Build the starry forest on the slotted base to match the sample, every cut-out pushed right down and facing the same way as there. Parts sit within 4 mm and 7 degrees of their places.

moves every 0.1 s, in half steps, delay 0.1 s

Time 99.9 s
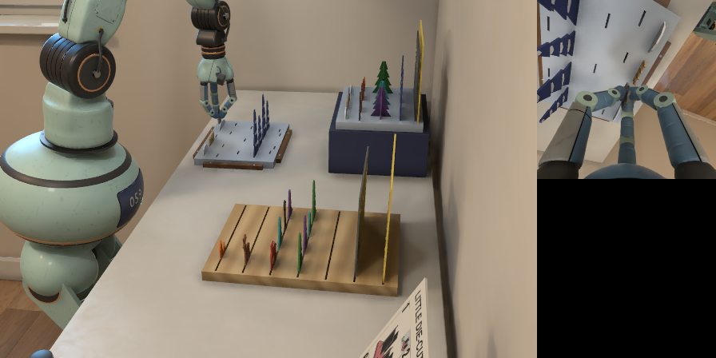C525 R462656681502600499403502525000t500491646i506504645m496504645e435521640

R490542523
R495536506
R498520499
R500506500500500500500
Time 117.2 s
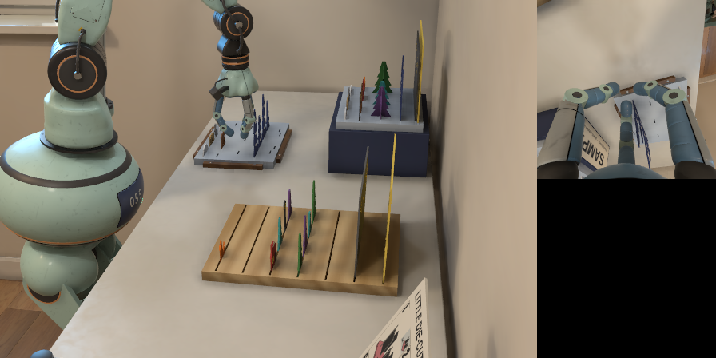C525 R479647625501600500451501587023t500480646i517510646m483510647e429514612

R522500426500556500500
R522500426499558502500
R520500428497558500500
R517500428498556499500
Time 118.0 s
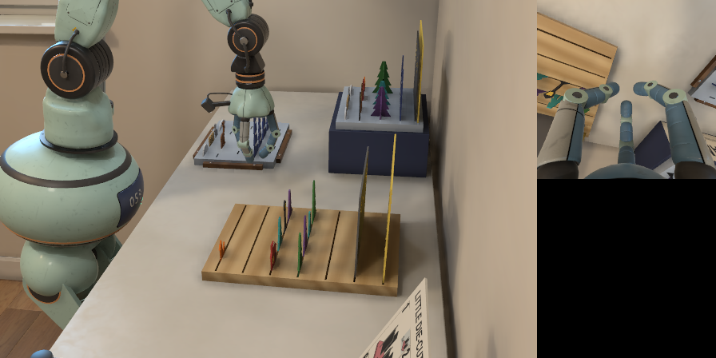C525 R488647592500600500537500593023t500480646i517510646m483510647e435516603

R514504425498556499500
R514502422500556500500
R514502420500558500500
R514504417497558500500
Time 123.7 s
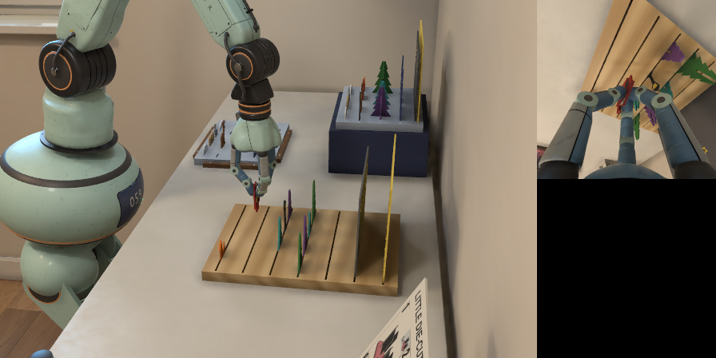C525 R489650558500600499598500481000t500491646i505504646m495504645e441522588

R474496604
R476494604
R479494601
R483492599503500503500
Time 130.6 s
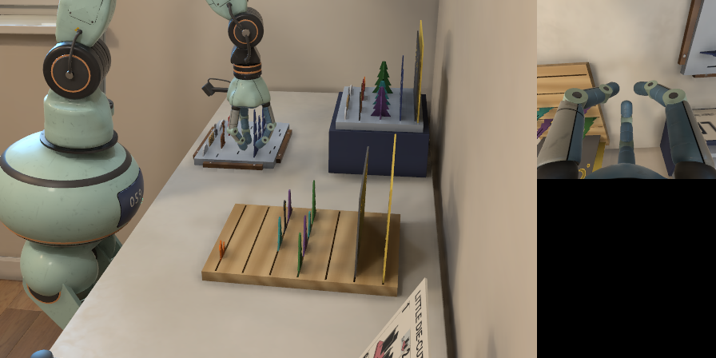C525 R486647606500600500567500574024t500480646i517510647m483510647e433515608

R530494407498462499500
R531492403498464499500
R534496400500466500500
R538498395499466502500
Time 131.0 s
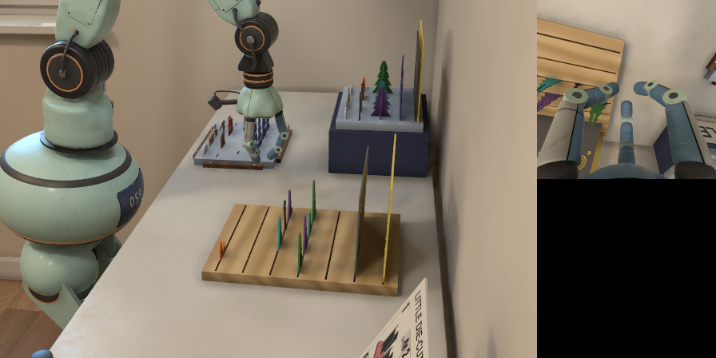C525 R492645585500600500544500590024t500480646i517510647m483510647e436517602

R539500399497470500500
R538504404498474499500
R531514421498482499500
R524522439498488499500
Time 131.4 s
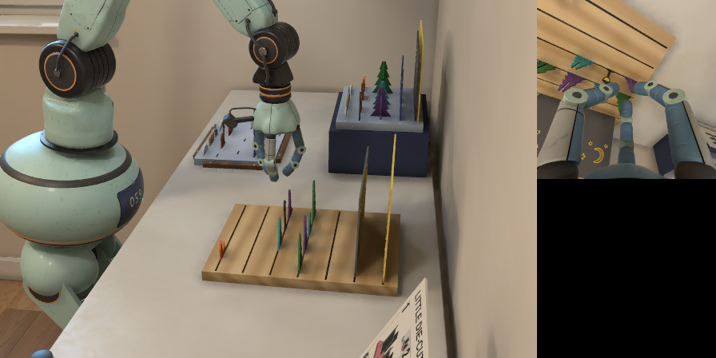C525 R500646564500600501524499597024t500480646i517510647m483510647e443522593

R516528461498492499500
R507528480
R501518493
hold
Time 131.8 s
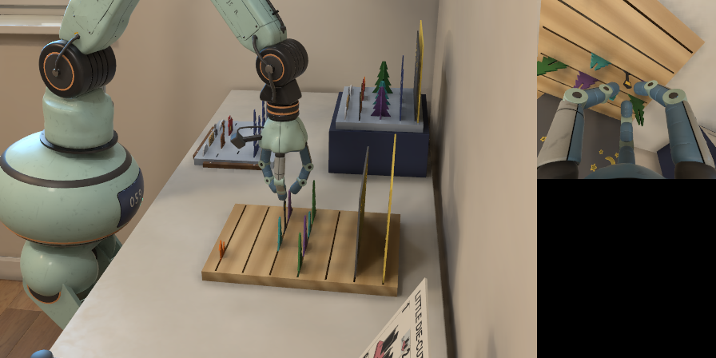C525 R503651557500600501519500598024t500480646i517510647m483510647e449527587

hold
hold
R501508498t500496500i503502500m496502500
R501518498
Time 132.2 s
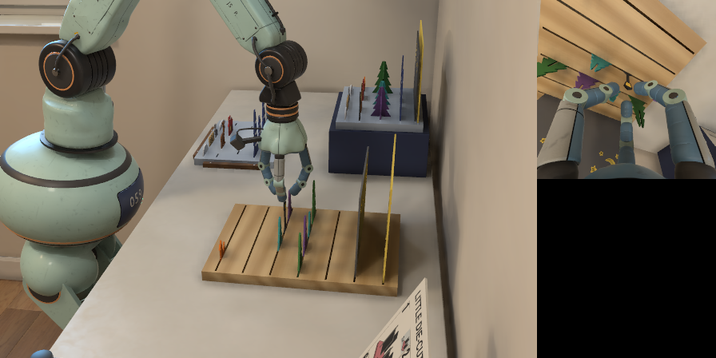C525 R503652557500600500519500598024t500480646i517510647m483510647e449527587

R501526498
R501528498
R500524500
R500518500
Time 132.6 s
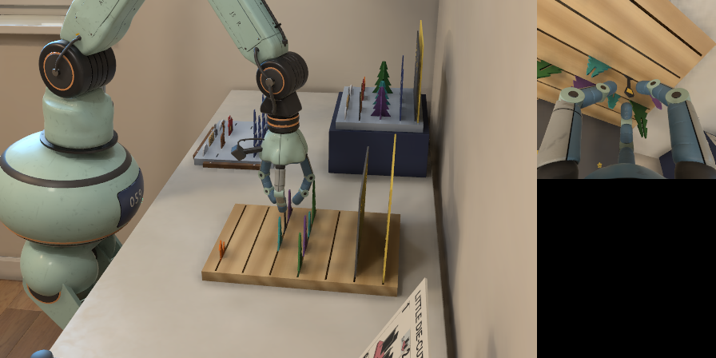C525 R503657556500600500519500598031t500476646i520512647m479512647e452530585

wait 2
R500500500
hold
Ri492495500m507496500
Ri491494498m509495499
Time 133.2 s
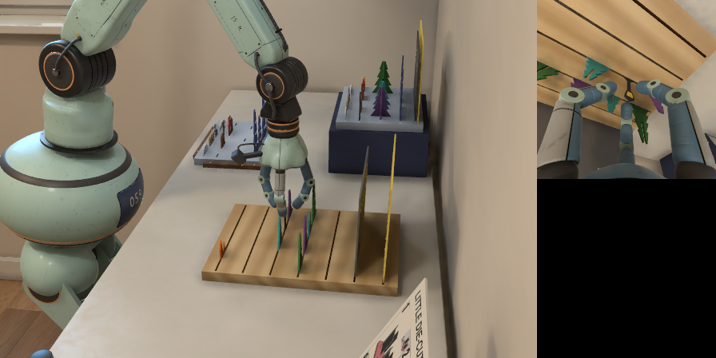C525 R503659556500600500519500598032t500476646i520512647m479512647e453531585

Ri490494497m510494498
Ri489494496m510494497
Ri490494496m510494496
Ri492495497m509495496
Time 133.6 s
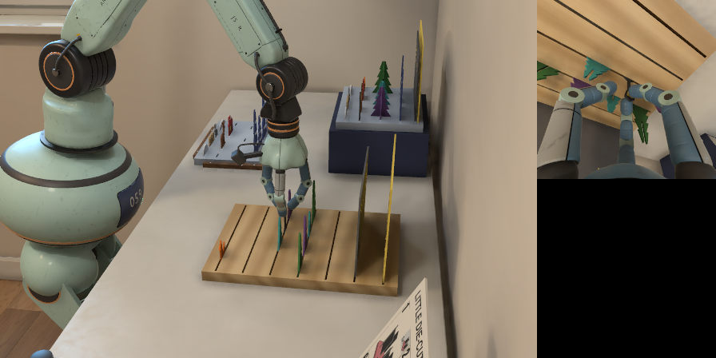C525 R503659556500600500519500598015t500476646i509505644m490506645e453531585

Ri490495496m511495495
Ri488497495m512496495
Ri486499494m514498494
Ri484500492m516499492
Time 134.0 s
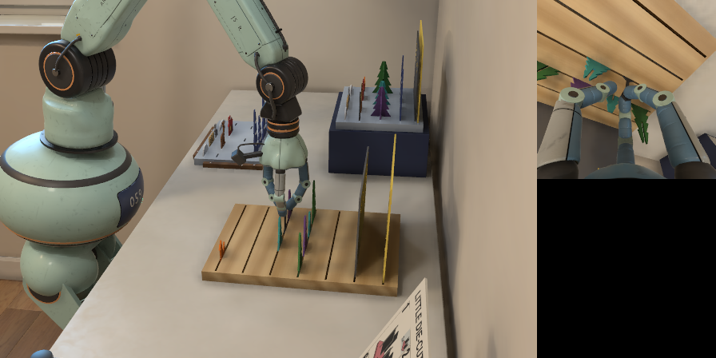C525 R503659556500600500519500598009t500476646i506500644m492501644e453531585

Ri481501490m518501490
Ri481502490m519502490
hold
R500500500
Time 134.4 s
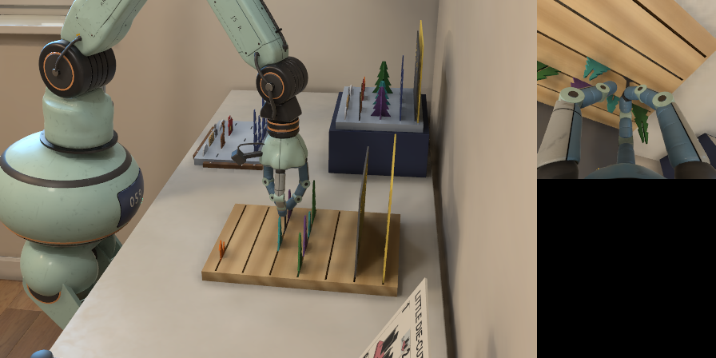C525 R503659556500600500519500598009t500476646i506503644m492503645e453531585

R500496500
R500490500
R500482500
R499476502
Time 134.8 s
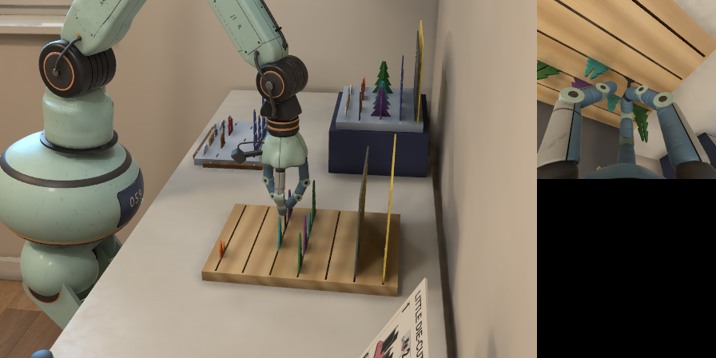C525 R503658556500600500519500598010t500476646i506504645m493505645e452531585

R500476500
R500478500
R500486500
hold
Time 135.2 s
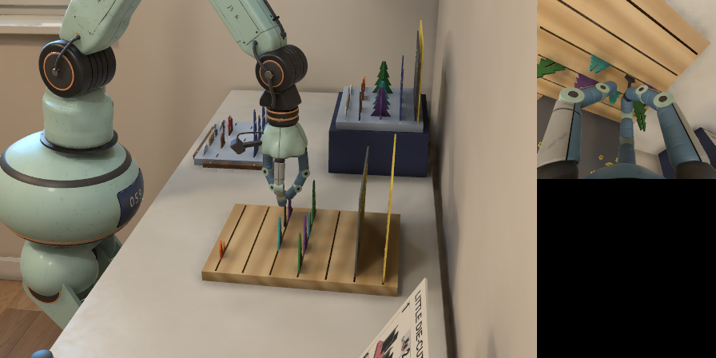C525 R503653556500600500519500598010t500476646i506504645m493505645e450528586

hold
hold
R498484506
R494470516
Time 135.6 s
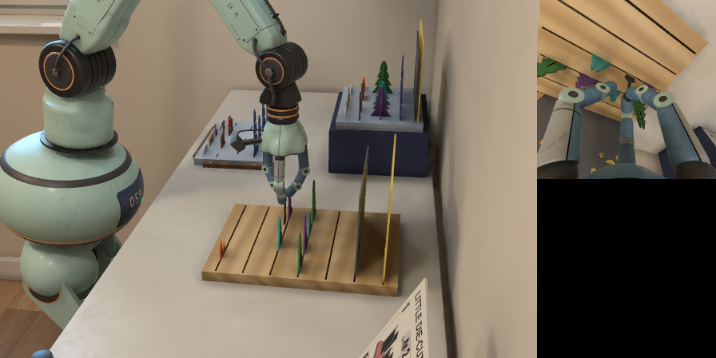C525 R503652556500600500519500598010t500476646i506504645m493505645e449528586

R484470537
R475476560499500502500
R468486580497500500500
R463492592
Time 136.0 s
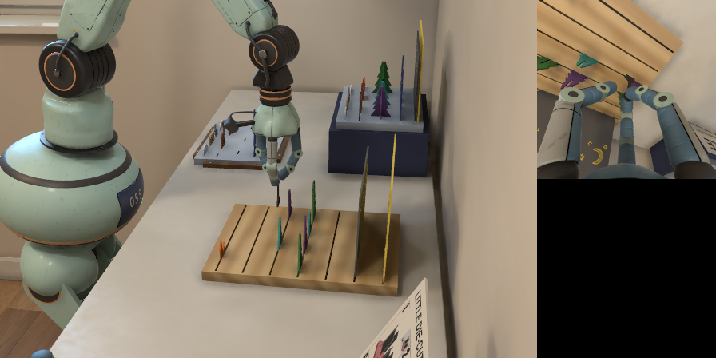C525 R499646566500600499519501598010t500476646i506504645m493505645e444523592

R459496597
R459498597499500502500
R459500599
R460500598500500500500
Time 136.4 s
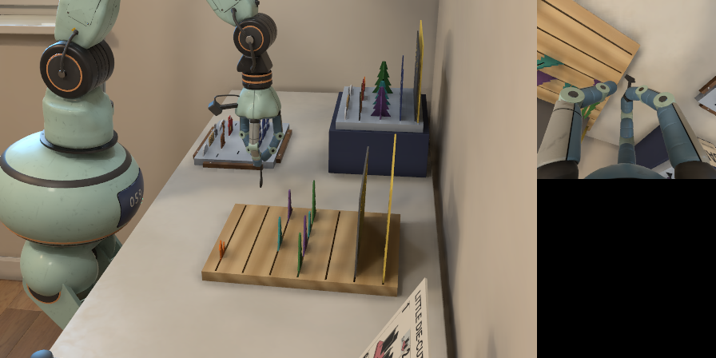C525 R490645588500600497519503598010t500476646i506504645m493505645e436517601

R460502595498500499500
R459504594
R462504596499502502500
R463502598
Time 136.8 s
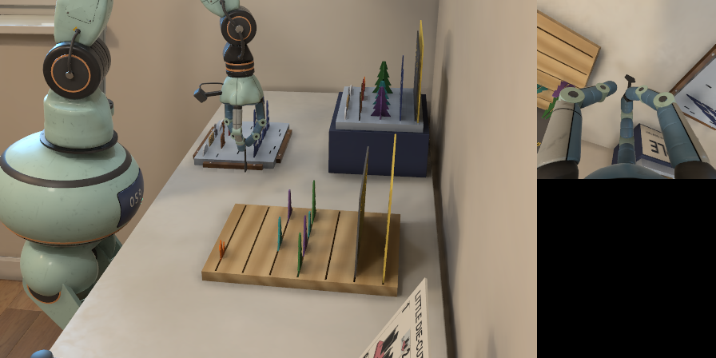C525 R481646609501600495520505598010t500476646i506504645m493505645e429514608

R459502599500500500500
R459504599500500500500
R460504598
R462504596500500503500
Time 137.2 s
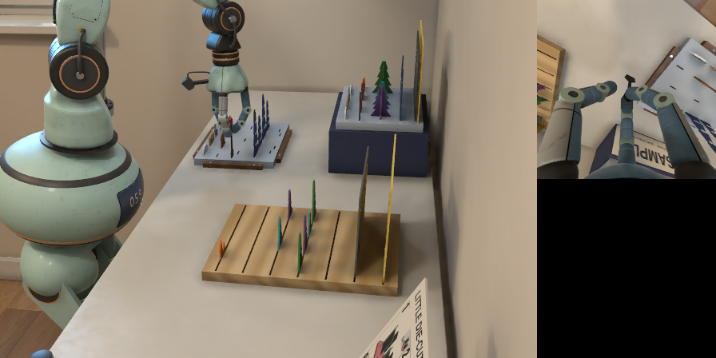C525 R472646630501600493520507598010t500476646i506504645m493505645e426513614

R464506591499500502500
R469510582
R477522567
R484534547
